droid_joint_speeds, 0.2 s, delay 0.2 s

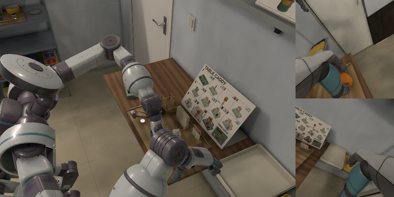R joints 113 75 -39 105 79 -95 24, 676 -497 337, 0 0 -100, 100 0 0, 119, tips 21 -13 152, 30 130 154, 6 130 155. L joints 138 24 -106 106 96 -40 3, 660 -163 51, 0 0 -100, -21 98 0, 31, tips 21 -30 153, 34 -81 155, 9 -82 154. Torso joints 280. Camera 386 -908 1122, 21 71 -67, 96 -28 0

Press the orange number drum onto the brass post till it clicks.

[0.00, 0.00, 0.00, 0.00, 0.00, 0.00, 0.00, 0.00, 0.000, 0.000, 0.000, 0.000, 0.000, 0.000, 0.000, 0.000, 0.000, 0.11, 0.39, 0.07, 0.20, 0.09, -0.19, -0.04, 0.87, 0.000, 0.000, 0.000, -0.003, 0.007, -0.003, 0.000, 0.000, 0.000, 0.001]
